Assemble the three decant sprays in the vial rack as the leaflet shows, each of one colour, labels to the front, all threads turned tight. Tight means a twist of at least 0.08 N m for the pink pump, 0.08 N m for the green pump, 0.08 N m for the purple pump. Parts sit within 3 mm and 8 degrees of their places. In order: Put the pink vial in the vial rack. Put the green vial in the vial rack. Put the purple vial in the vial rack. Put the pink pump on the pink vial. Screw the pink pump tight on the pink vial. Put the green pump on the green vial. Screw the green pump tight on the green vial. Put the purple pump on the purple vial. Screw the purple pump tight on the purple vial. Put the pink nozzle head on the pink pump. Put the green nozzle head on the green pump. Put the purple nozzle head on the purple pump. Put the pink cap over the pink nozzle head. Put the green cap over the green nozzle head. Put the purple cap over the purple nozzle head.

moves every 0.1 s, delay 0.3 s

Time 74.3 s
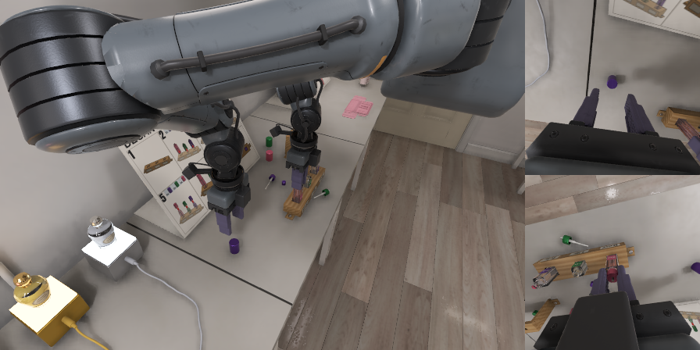C540 R526637405499600498442498419019e528539473 L483635365501600500547500588046e464523306

R500502501500551500500e500500500
R500502501500551500500e501502500
R500502501500552500500e499498499
R500502501500552500500
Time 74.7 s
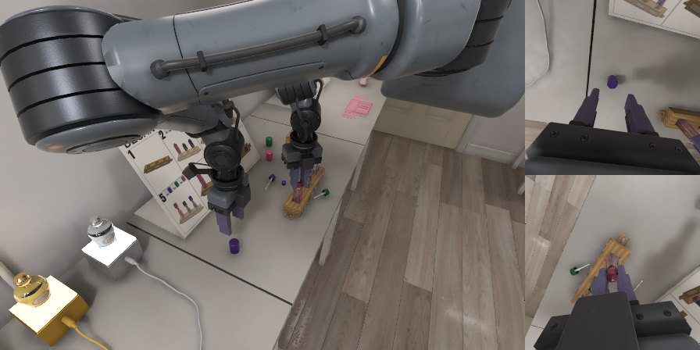C540 R526637405499600499401498483019e528539473 L483635365501600500547500588046e464523306

R500501500500551500500e500501499
R500501500501551500500e499500498
R499501500501551500500
R500501501500548500500
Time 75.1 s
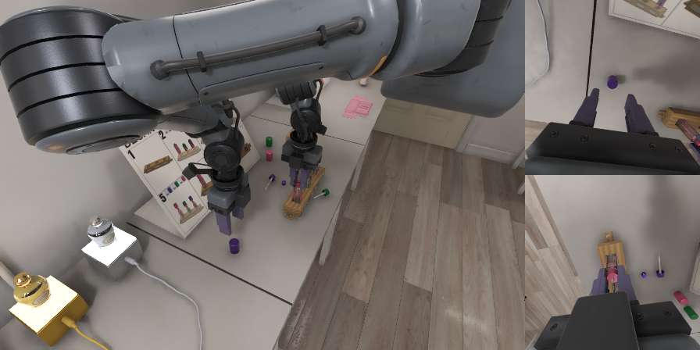C540 R526637405498600500419499559019e528540473 L483635365501600500547500588046e464523306

R500501501500530500500
hold
hold
hold
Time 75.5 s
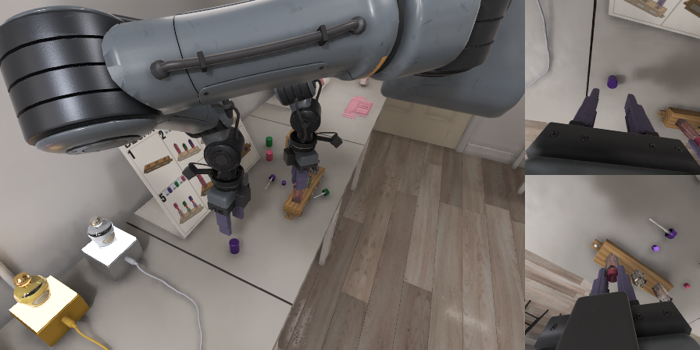C540 R527637405499600501477499597019e529543473 L483635365501600500547500588046e464523306

R500501501500500501514
R500501501500500501511
hold
hold
hold
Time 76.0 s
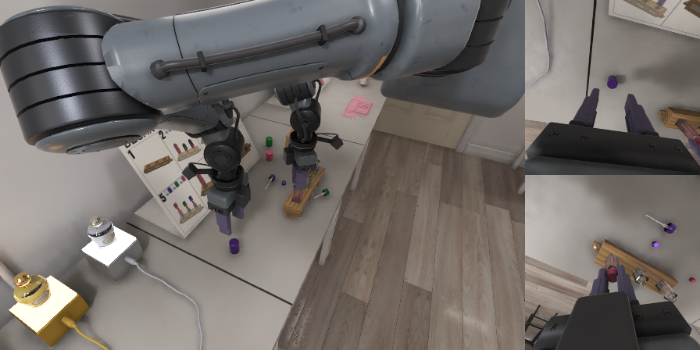C540 R527637405499600501481499598019e530544474 L483635365501600500547500588046e464523306

hold
hold
hold
hold
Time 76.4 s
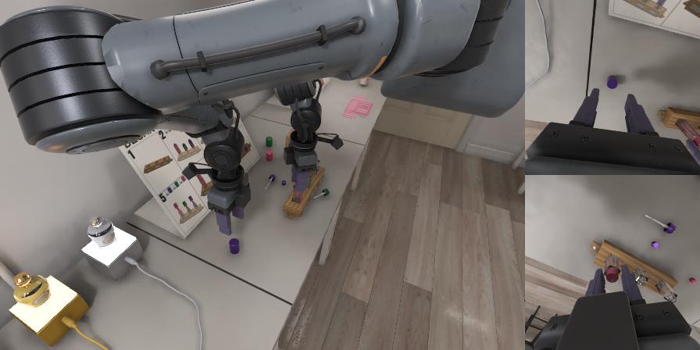C540 R527637406499600501481498598030e530544474 L483635365501600500547500588046e464523306

hold
R500500500500477500500e495490497
R500500500500455500500
R500501500500449500500
R500501500500448500500
R500501500501448500500e492484493
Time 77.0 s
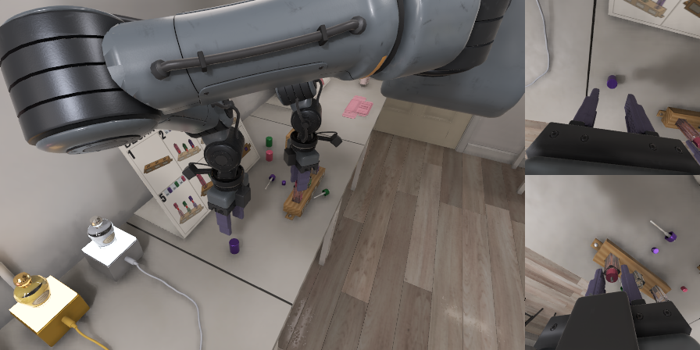C540 R526637406498600501458498591030e529542473 L483635365501600500547500588046e464523306

R501501501501448499500
R500499500500448500500e493483492
R500499500500448500500
R500500500500448500497e493481492
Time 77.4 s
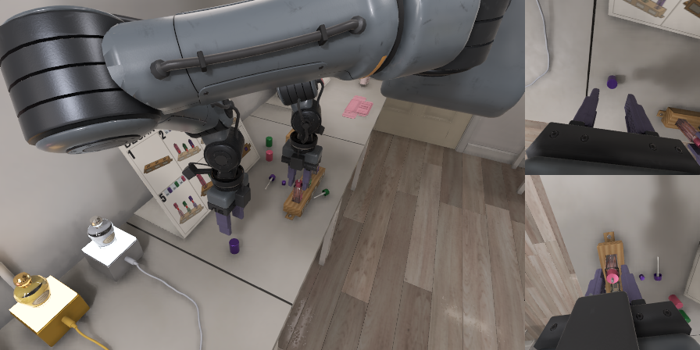C540 R526637406498600500406498534030e526536471 L483635366501600500547500588046e464523306

R500500499500448500500
R500500500500448500500
R501500500500448500500e498493497
R501500500500448500500e500500500
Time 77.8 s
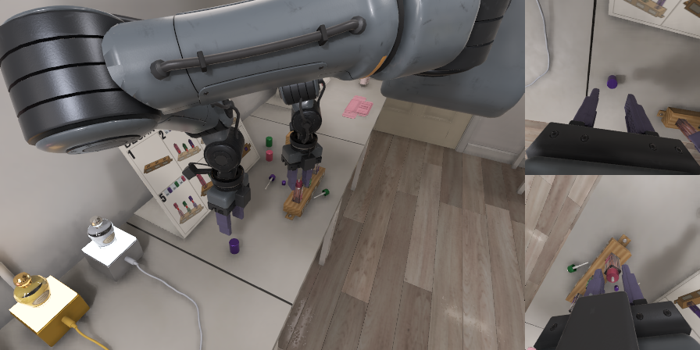C540 R526637405498600499410498456032e523528467 L483635365501600500547500588046e464523306

R500500500500448500500e501503502
R500500500500448500500
R500500500500448500500e500500499
R499500500500448500500e500500501
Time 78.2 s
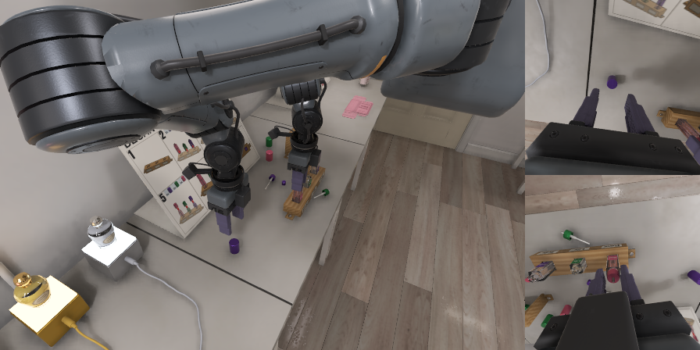C540 R526637405500600498469498405028e521525465 L483635366501600500547500588046e464523307

R500500501500448500500e500499501
R500499500500448500500e500499499
R500500500500448500500e500500499
R500501500500448500500e501504502
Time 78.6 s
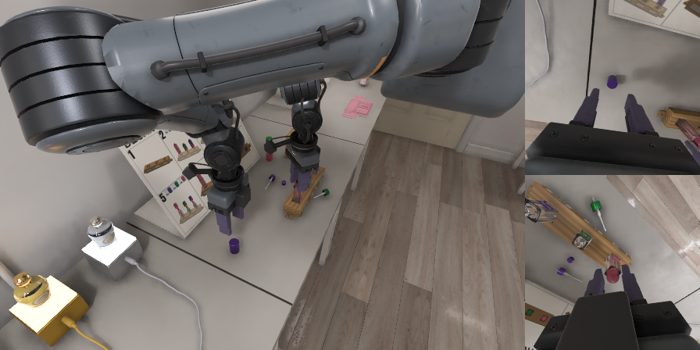C540 R526637404501600498546498411032e521524465 L483635365501600500547500588046e464523306

R500500501500448500500e501502501
R500499500500448500500e500499500
R500500500500448500500e499497498
R500500500500448500500e500500500
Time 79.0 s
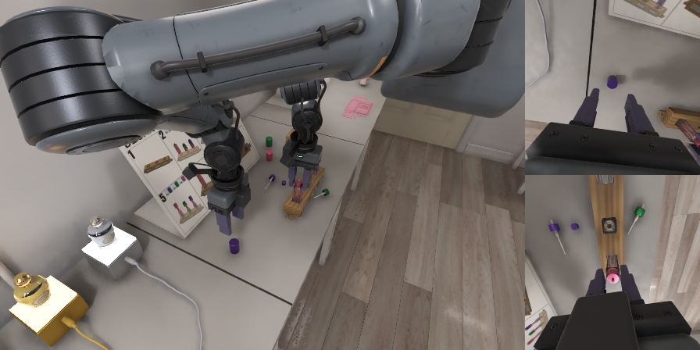C540 R527637405502600500596498471028e521525465 L483635365501600500547500588046e464523306

R500500500500448500500e500500499
R500500500500448500500
R500500500500451500500
R500501500500470500500
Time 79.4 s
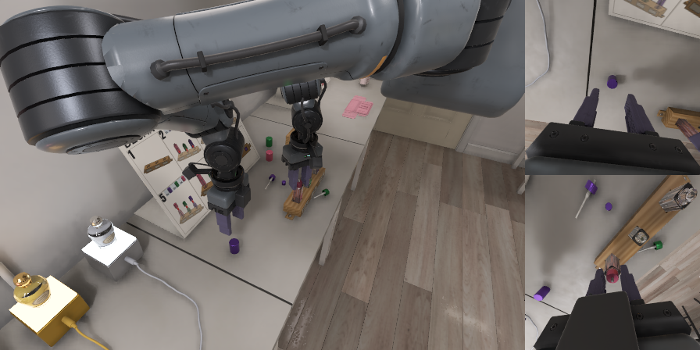C540 R527637405501600501588498548028e521524465 L483635365501600500547500588046e464523306

hold
R500499500500499500500
hold
R500500500
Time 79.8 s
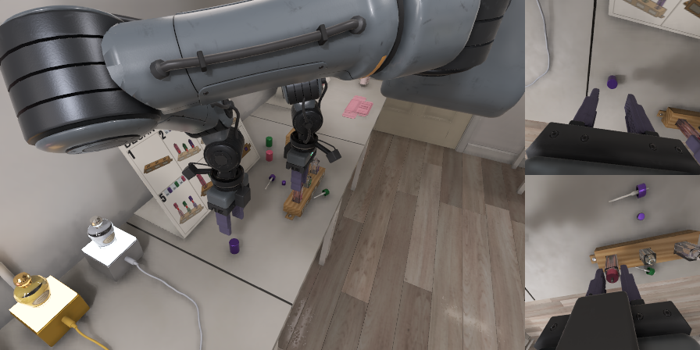C540 R527637405500600502548498588028e520520462 L483635365501600500547500588046e464523306

hold
R500500500500500500496
hold
R500500500500500500496
hold
R500500500500500500496
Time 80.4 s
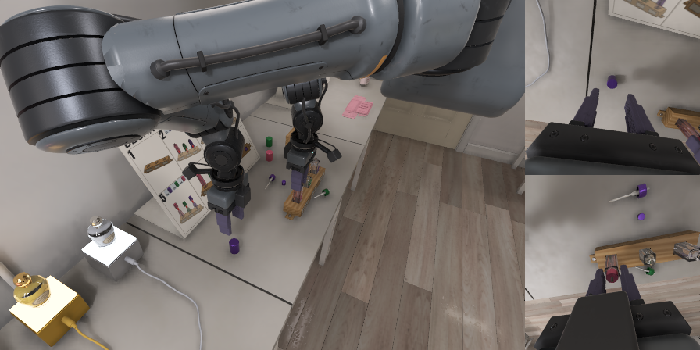C540 R527637405500600502548498588028e520520462 L483635365501600500547500588046e464523306

hold
R500500500500500500496
R500500501500500500496
hold
R500500500500500500496
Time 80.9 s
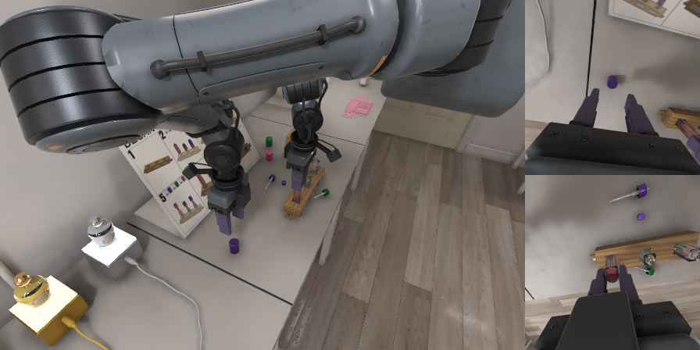C540 R527637405500600502548498588020e520520462 L483635365501600500547500588046e464523306

hold
R500500500500500500505
hold
hold
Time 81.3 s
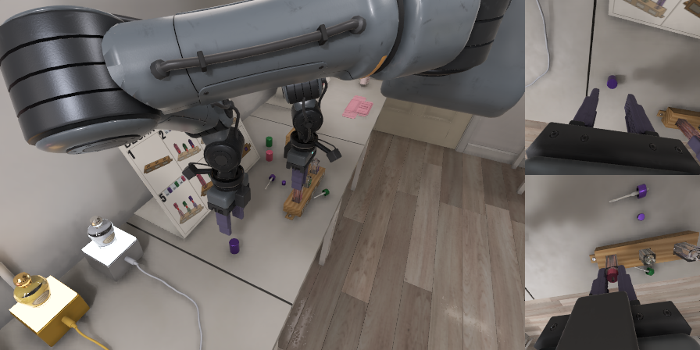C540 R527637405500600502548498588020e520520462 L483635365501600500547500588046e464523306

R500500500500523500500
R500500500500545500500
R500500500500552500500
R500501500500553500500
R500501500500554500500
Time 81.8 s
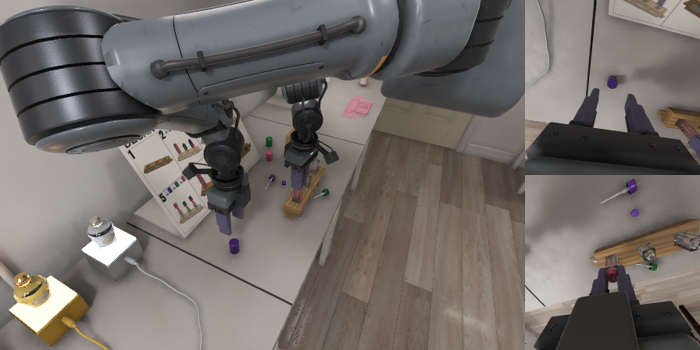C540 R527637405501600502568498574019e521521463 L483635365501600500547500588046e464523306

R499501501500550500500
R500500501500530500500
R500500501500510500500
hold
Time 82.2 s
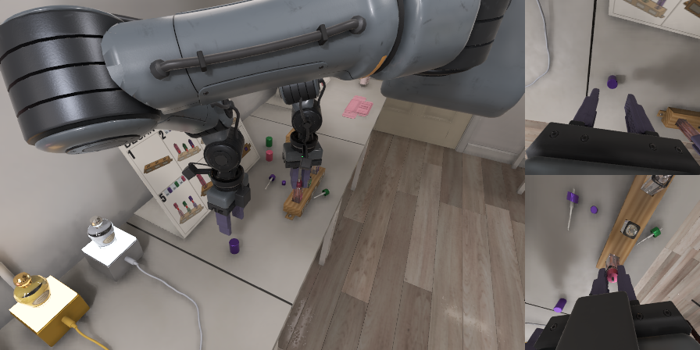C540 R527637405502600500600498502019e523529468 L483635365501600500547500588046e464523306

hold
R500500500501523500500
R500500500501545500500
R500501500500553500500
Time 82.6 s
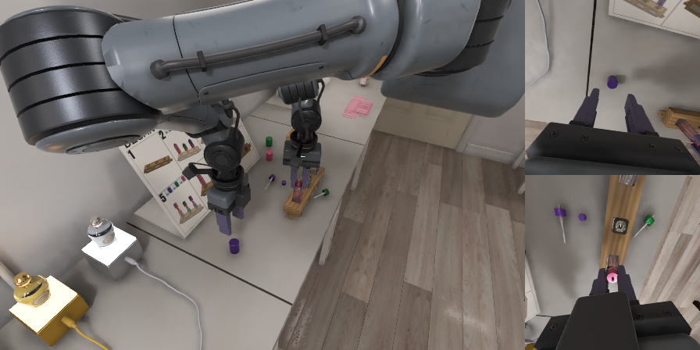C540 R527637405502600500599498485019e524532470 L483635365501600500547500588046e464523306

R499501500500553500500
R499501500500553500505
R499501500500550500505e501502500
R500501501500531500500
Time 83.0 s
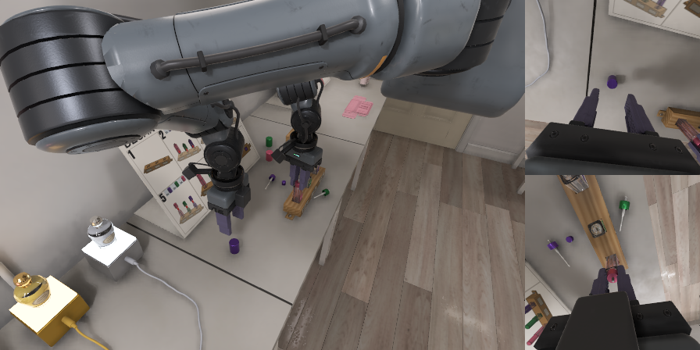C540 R526637404502600499570498429019e526537472 L483635365501600500547500588046e464523306

R500501501500511500500e498496498
hold
hold
hold
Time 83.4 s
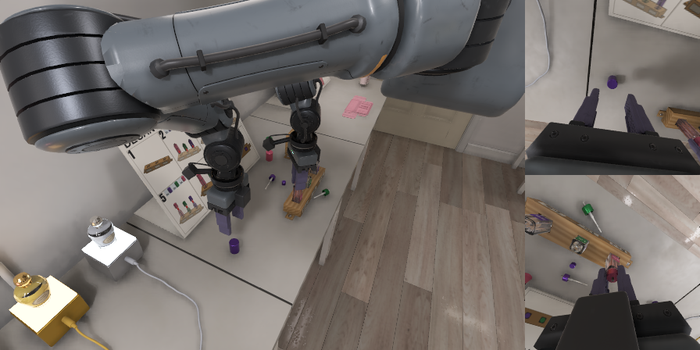C540 R526637404501600498520498402019e528539473 L483635365501600500547500588046e464523306

hold
R500501501501510500500
R500501501501519500500
R500501501500523500500
R499501500500522500500e500500500
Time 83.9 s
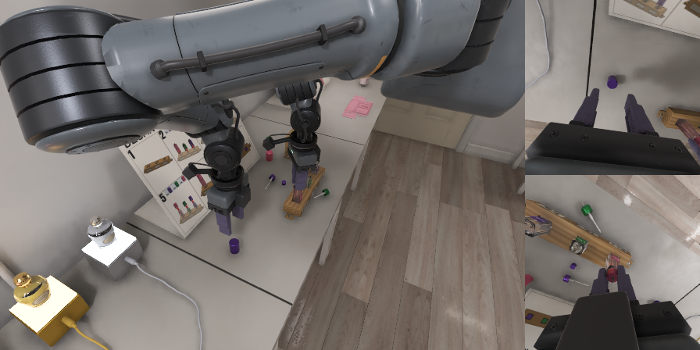C540 R526637405501600498518498402019e527538472 L483635365501600500547500588046e464523306

R498501500501513501500
R499501501501504501500
hold
R499501501500500500500
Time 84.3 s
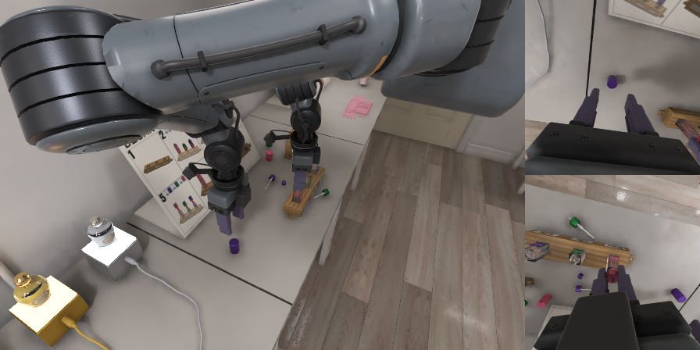C540 R526637405501600498486498401019e528540473 L483635366501600500547500588046e464523306

hold
R499501501500500500514
R499501501500500500511
hold
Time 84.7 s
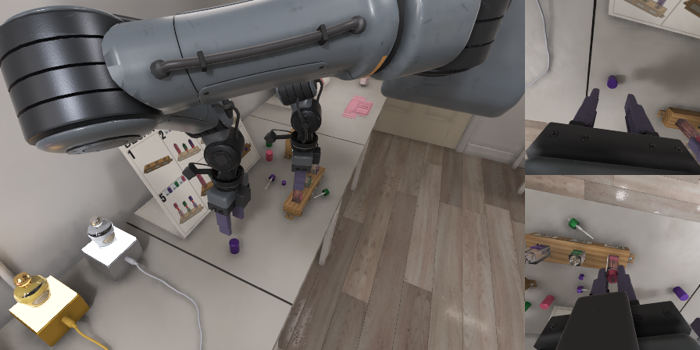C540 R526637405501600498485498401019e528540473 L483635365501600500547500588046e464523306

hold
hold
hold
hold
